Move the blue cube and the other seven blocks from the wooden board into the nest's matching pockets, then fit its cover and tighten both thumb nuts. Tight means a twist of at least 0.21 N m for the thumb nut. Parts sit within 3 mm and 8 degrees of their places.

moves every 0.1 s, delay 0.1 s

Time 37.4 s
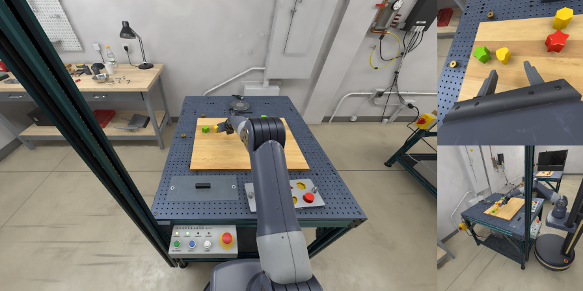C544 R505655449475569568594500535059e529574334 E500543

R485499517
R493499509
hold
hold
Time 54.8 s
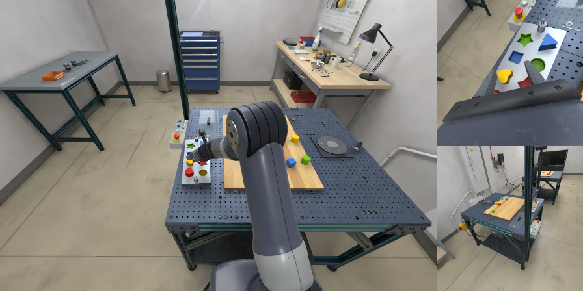C544 R470654397450568554573499569063e517553313 E500543

R553496515500504500500
R554499515500504500500
R554500516500505500500
R554500515500506500500
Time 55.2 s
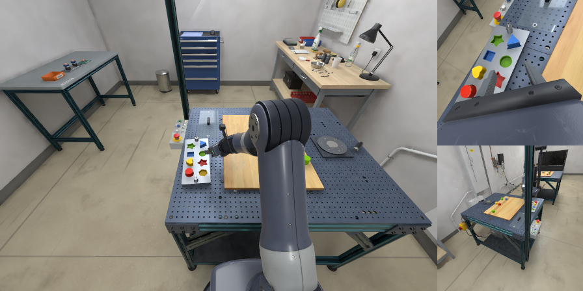C544 R493653403453568557577500564063e527551314 E500543

R553500515500506500500
R554499516500507500500
R553500515500507499500
R553500515500506499500
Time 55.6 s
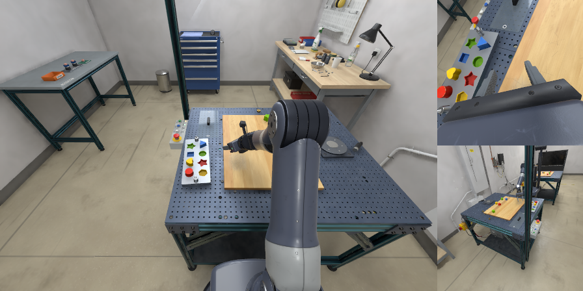C544 R516653410459568561583500556063e538553316 E500543

R554500515500506500500
R555499515500507500500
R554499515500507500500
R553499515500506500500
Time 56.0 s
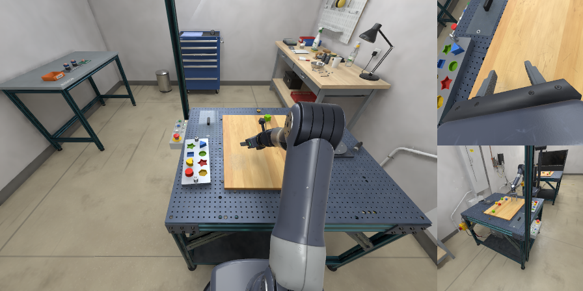C544 R540653417465568564588500548063e548556319 E500543

R553500515500506500500
R552500515500506500500
R553500515500506499500
R554499515501506499500
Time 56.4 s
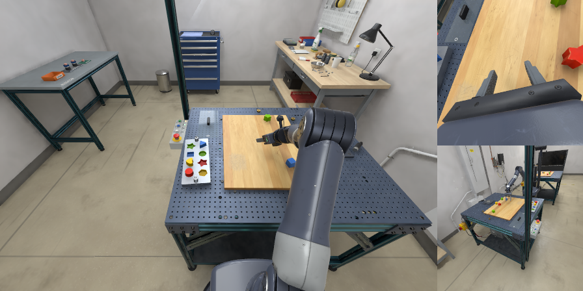C544 R563654424471569566592500540063e558561322 E500543

R552499514501505500500
R552499514500505500500
R547500513500504500500
R540499510500503500500
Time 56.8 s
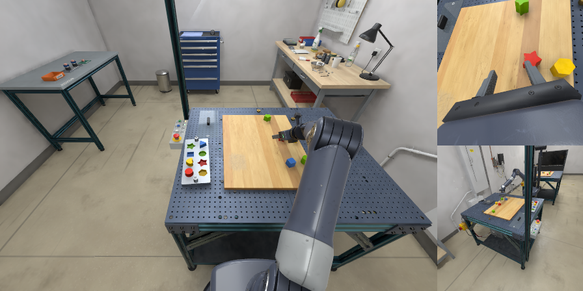C544 R586654431476569568594500533063e568570325 E500543

R531499507
R520499505501501499500
R508499502501501499500
R502499500
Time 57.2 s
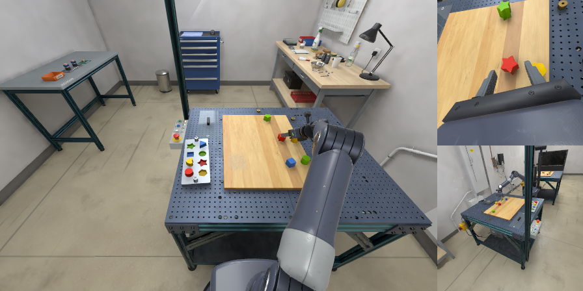C544 R598654434478569569595500531063e575577327 E500543

hold
hold
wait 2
R498499499
hold
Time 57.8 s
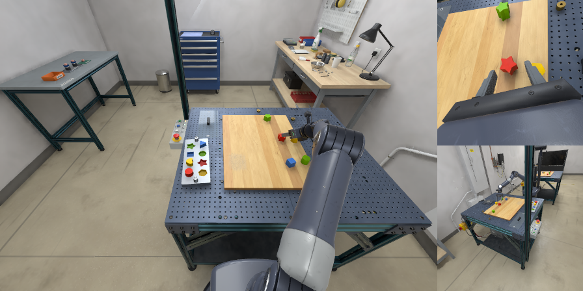C544 R598654434478569569595499531063e575577327 E500543

hold
hold
R497503502500500501506
R495508506
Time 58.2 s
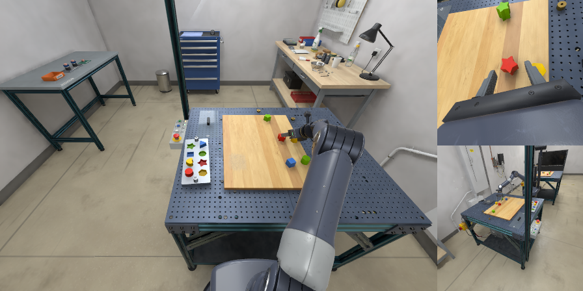C544 R598654434478569569595499531063e575577327 E500543

R494513509500501500500
R494514509501501500500
R495513507
R498509505
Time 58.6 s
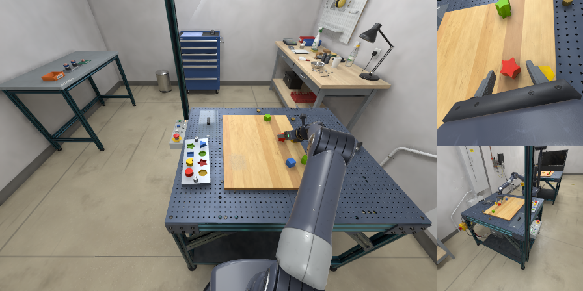C544 R595660438478568570595500530069e574582330 E500543

R499505502
hold
hold
R500499499500500500460
R500499499500500500460
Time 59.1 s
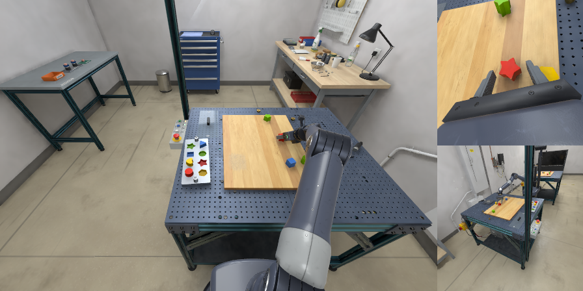C544 R595662439478568570595500530069e574584331 E500543

R500499499500500500460
R500499499500500500460
R500499499500500500460
R500499499500500500490
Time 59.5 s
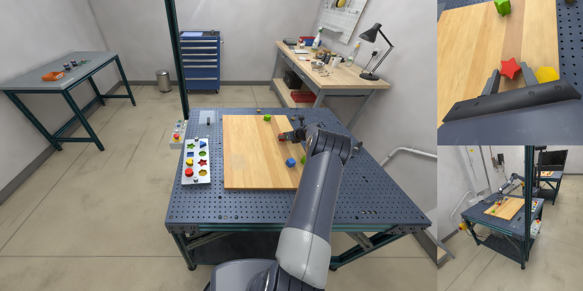C544 R595662439478568570595500530046e574585331 E500543

R500499499500500500490
R500499499500500500490
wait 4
R499488500
R498477499
R490469495500499500500
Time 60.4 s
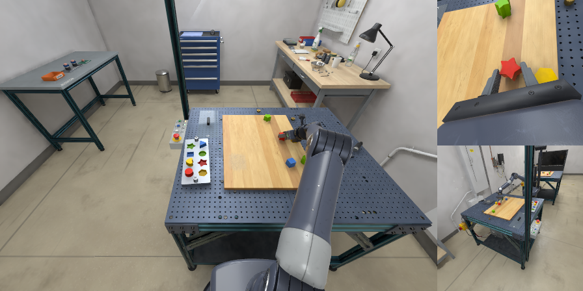C544 R595659439478568570595500530046e574584331 E500543

R478468491500497500500
R464474486500495500500
R454486481500494500500
R449494479500493500500
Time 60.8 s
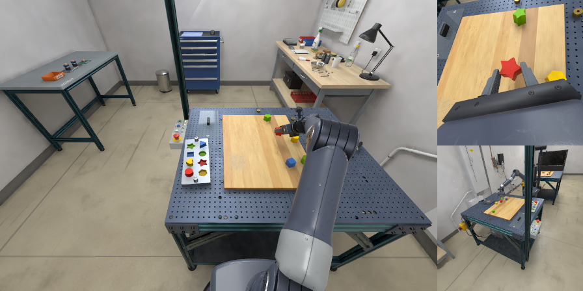C544 R583648435474568569594500535046e569572327 E500543

R447497478500491500500
R448499479500491500500
R447499478500491500500
R448499478500490501500
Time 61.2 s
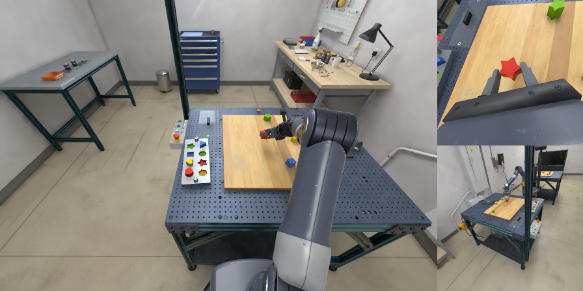C544 R560647426467568565589500546046e559562322 E500543

R447499478500489501500
R449499479500489500500
R447499478500489500500
R447499477500489500500
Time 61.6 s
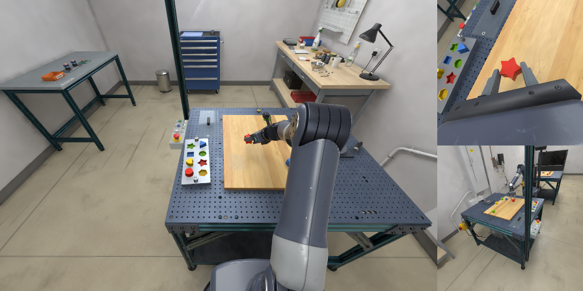C544 R537647417456568559580500560046e551556318 E500543

R448499477500490500500
R449499478500490500500
R449499478499490500500
R448499477499490501500
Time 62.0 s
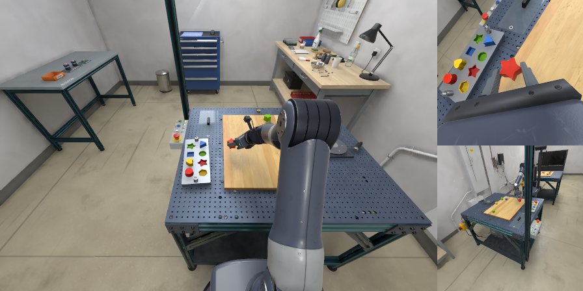C544 R514647407448568552570500571046e542552315 E500543

R450499478500491501500
R449501478500491500500
R451504479500492500500
R457513481500494501500
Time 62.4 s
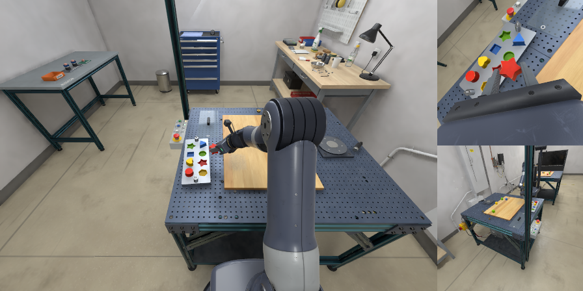C544 R492648398442569544560500580046e533550313 E500543

R467521485500495501500
R481523491500496500500
R493520496
R499512498500499500500
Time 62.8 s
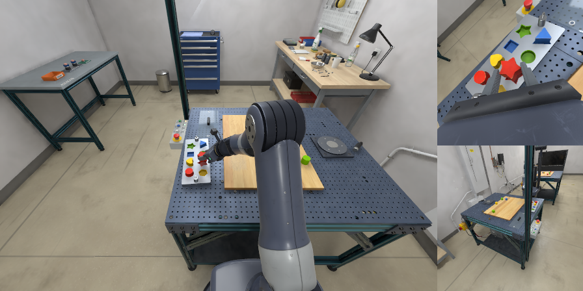C544 R480657393439568540554500584046e526553315 E500543

hold
hold
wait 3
R502499500
hold
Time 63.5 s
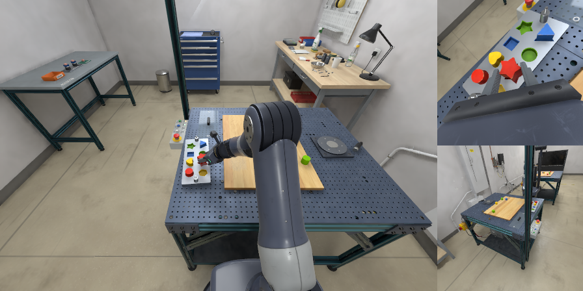C544 R479659393439569539554500584046e526554317 E500543

hold
R501499499
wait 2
R500501499501499501500
R499503499
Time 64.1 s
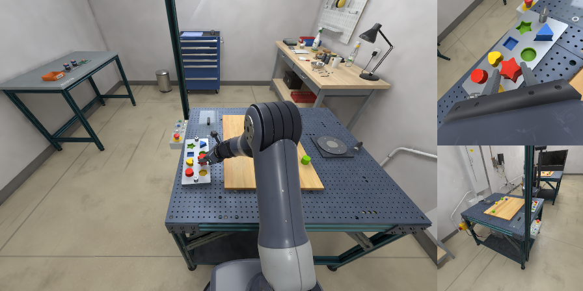C544 R480659393438568539554500584046e526554317 E500543

R500505499500499501500
R500505498
R500504499
R500504499
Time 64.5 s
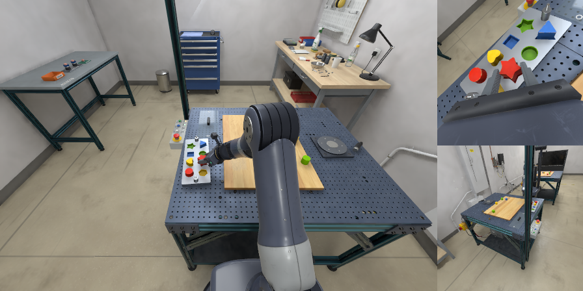C544 R480661393437568538553501585046e526556319 E500543

R501505499
R501505499
R500506499
R500504500
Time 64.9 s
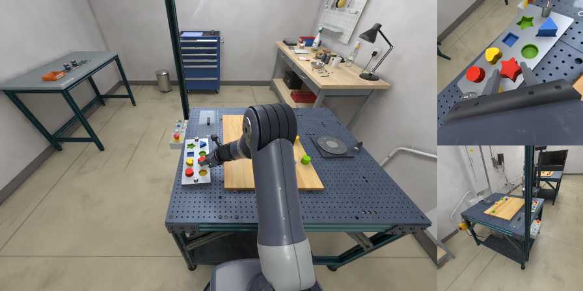C544 R480664393437568539553501585046e526557320 E500543

R500504499
R500504499
hold
hold
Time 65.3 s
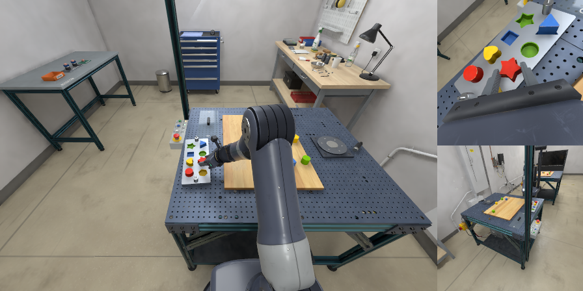C544 R479665393437567539553500585046e525558321 E500543

R500499499
hold
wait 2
R500499499500500500514
R501499499500500500509
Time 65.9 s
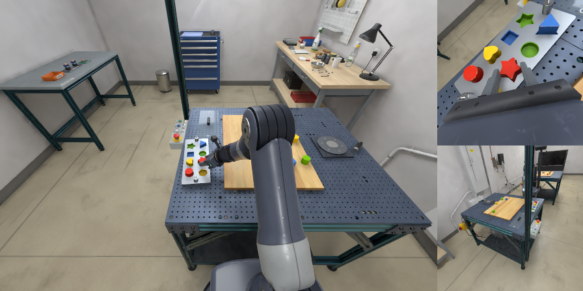C544 R479665393437568539553500585046e525558321 E500543

R501499500
hold
hold
R501492499
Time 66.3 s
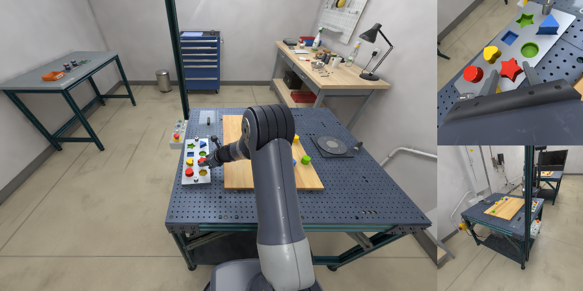C544 R479665393437568539553500585055e525558321 E500543

R502484499
R510476498500501500504
R522472497500503500500
R536477497500505499500
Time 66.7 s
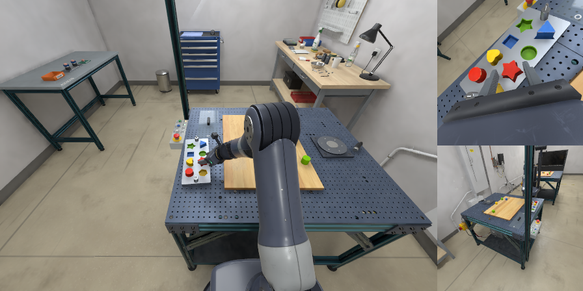C544 R481659393438568539553500585055e527555318 E500543

R548486497499507499500
R553495497499508499500
R554498496499510499500
R553500496499511499500
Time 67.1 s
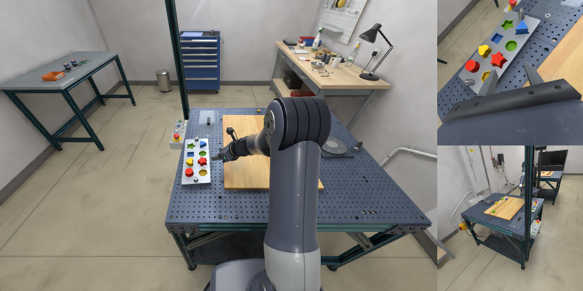C544 R500653392443569544562500579059e535549311 E500543

R554501496499511498503
R555501497499512498500
R555500497499512498494
R554500496498512498500
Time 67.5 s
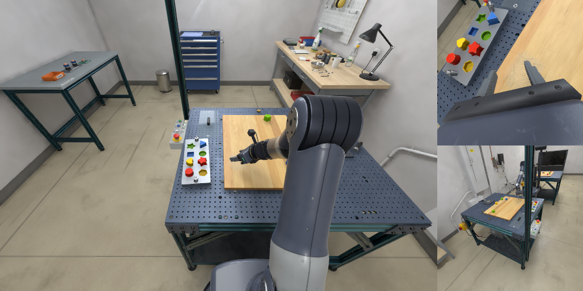C544 R524653390452571552574500567062e544546308 E500543

R555501496498513499500
R554500496499513499500
R555500496499513498500
R554500496498512498500
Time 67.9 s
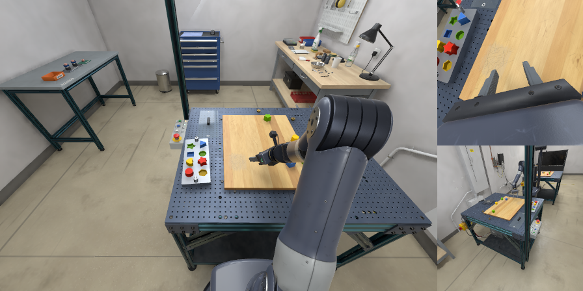C544 R547653389464572559585500552056e552545304 E500543

R555500496498511499500
R554501495499510499500
R554501495499510499500
R549500495499509499500
